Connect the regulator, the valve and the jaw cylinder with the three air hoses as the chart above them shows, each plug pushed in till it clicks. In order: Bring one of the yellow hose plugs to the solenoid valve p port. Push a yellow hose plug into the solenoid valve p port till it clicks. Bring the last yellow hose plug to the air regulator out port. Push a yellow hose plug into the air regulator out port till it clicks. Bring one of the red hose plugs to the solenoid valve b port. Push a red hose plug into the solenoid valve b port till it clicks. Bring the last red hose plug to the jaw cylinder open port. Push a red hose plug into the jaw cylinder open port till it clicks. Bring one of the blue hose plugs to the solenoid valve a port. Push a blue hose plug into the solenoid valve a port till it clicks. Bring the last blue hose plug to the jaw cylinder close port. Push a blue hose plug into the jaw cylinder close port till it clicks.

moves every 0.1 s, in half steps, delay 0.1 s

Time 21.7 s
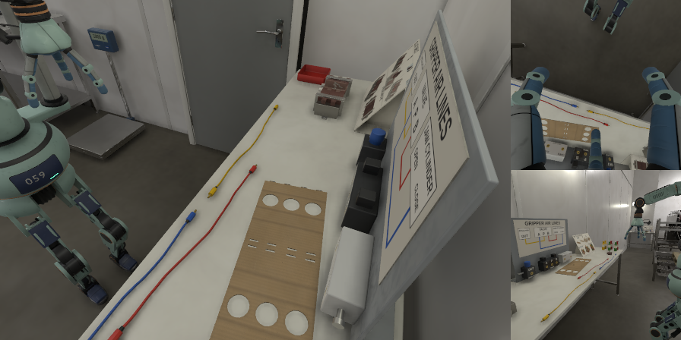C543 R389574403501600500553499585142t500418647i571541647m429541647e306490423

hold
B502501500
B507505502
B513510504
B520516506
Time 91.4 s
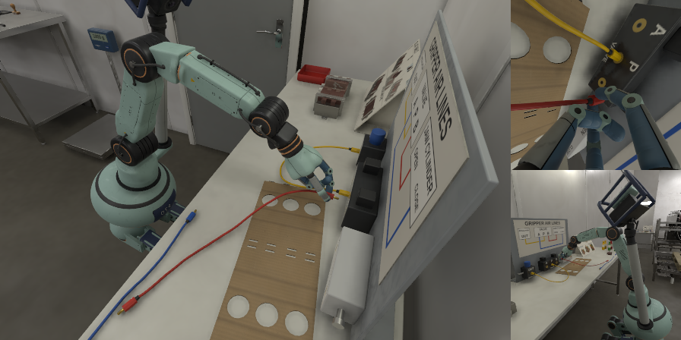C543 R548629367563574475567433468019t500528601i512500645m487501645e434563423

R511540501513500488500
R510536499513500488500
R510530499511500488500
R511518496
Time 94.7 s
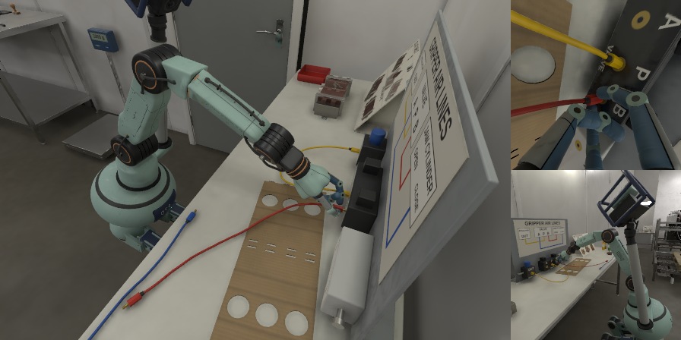C543 R556638365571569483559430460026t500528601i517502644m482503644e441569418

Ri504506502m498505502
Ri500505502m502505502
Rt500500499i497504503
Rt500500498m504502501
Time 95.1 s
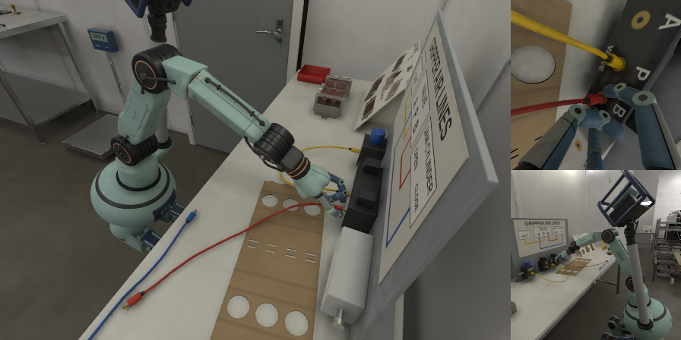C543 R556638365571569483559430460033t500528603i521509645m479509646e441569418

hold
hold
R487504506496500507500i499500500
R476508511488500516500t500500501
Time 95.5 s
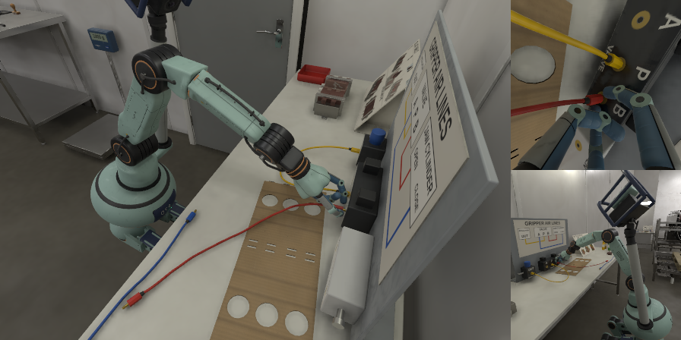C543 R556639365570569483560430461031t500528601i519510647m481510646e441569418

R474510512483498520500
R478508509482498522500t500500502
R485504505488500516500t500500501
hold
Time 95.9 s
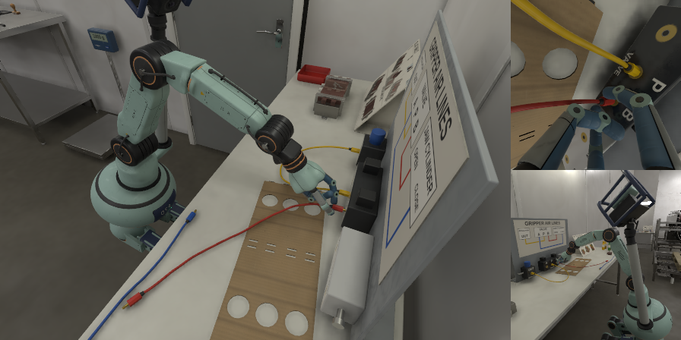C543 R550641367560576475570435469031t500528602i518510647m482510646e439567421

hold
hold
Ri492496500m508496500
Ri491495500m509495500
Ri490495499m509495500
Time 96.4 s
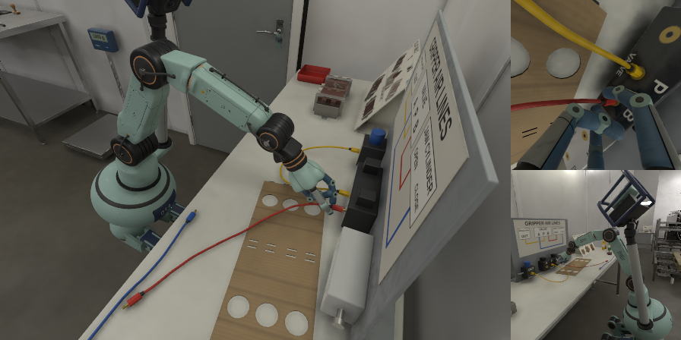C543 R550641367559577474570436469029t500528602i517510647m483510647e439567421

Ri490495498m508495499
Ri488494496m507496498
Ri487495496m511494496
Ri485495493m515493493
